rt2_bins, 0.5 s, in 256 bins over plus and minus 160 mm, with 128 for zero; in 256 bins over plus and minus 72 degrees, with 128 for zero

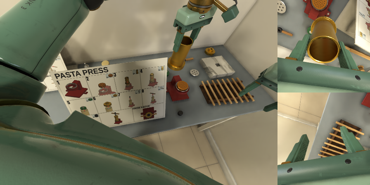R 444 -260 222, 0 0 -100, 37 93 0, 69. L 528 27 287, 0 0 -100, -79 61 0, 58. Base. Camera 131 28 549, 46 21 -86, 42 -91 0

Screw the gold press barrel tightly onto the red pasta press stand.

0 128 128 128 128 128 128 96 118 80 68 128 128 138 145 128 128 128
